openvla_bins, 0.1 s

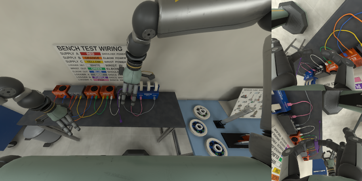R -34 1 466, -18 66 73, -3 74 -67, 5, tips 0 -13 129, 23 78 145, 0 9 130, -23 78 145. L -387 169 557, 17 58 80, -56 -61 56, 19, tips 0 19 129, 23 -101 131, 0 -17 130, -23 -102 129. Base. Head 0 51. Camera 703, 0 -63 -78

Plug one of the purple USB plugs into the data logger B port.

128 128 128 128 128 128 0 128 128 128 128 128 128 128 128 128 128 128 128 128 128 128 128 128 128 38 128 128 128 128 128 128 128 128 128 128 128 128 128 128 128 128 128
